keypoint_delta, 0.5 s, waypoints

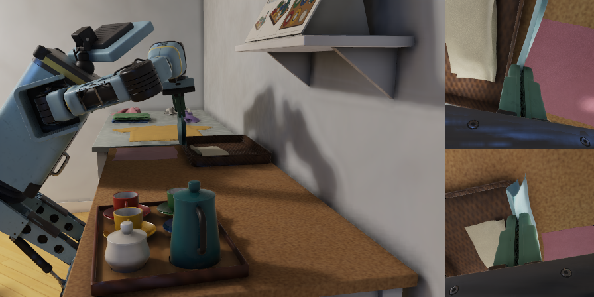R -145 185 1522, 11 99 2, -98 11 -18, 2. L -177 186 1711, 12 99 2, -98 12 -18, 2. Base. Camera 378, 0 20 98, 100 0 0

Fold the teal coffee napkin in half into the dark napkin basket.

R554505557530492506539496508 L551504559538496509528493507 B500500500
